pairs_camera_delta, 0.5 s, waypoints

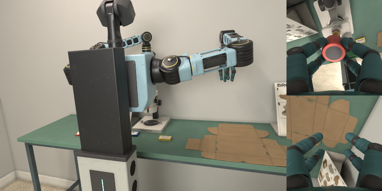R 458 -94 1107, 7 98 20, 6 -21 98, 40, tips 19 -28 131, 19 28 131, -19 28 131, -19 -28 131. L 29 -146 1304, 5 98 21, 79 8 -60, 24, tips 19 19 130, 19 -21 130, -19 -22 131, -19 21 131. Base. Camera 1262, -7 -98 -20

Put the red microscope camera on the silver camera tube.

R: position x=-1 y=-1 z=+0 grip=+1 index index_x=+0 index_y=+0 index_z=+0 middle middle_x=+0 middle_y=+0 middle_z=+0 ring ring_x=+0 ring_y=+0 ring_z=+0 | L: position x=+8 y=-3 z=-2 rotation rx=+0.4 ry=-2.2 rz=-1.1 grip=-15 thumb thumb_x=-1 thumb_y=-11 thumb_z=-3 index index_x=+1 index_y=+22 index_z=-9 middle middle_x=+1 middle_y=+23 middle_z=-9 ring ring_x=+1 ring_y=-23 ring_z=-9 | base forward=+0 left=+0 turn_left=+0.0
